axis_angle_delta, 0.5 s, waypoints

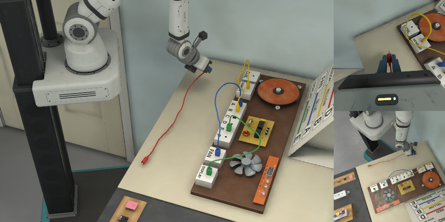R 496 41 112, 51 39 -77, 64 -77 3, 13. Base. Camera 227 -1627 1399, 5 75 -66, 99 -10 -4

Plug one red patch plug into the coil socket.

position: 5.9 0.4 4.2; rotation: -0.22 0.46 -0.86 33.3; gripper: 0.0
base: 0.0 0.0 0.0
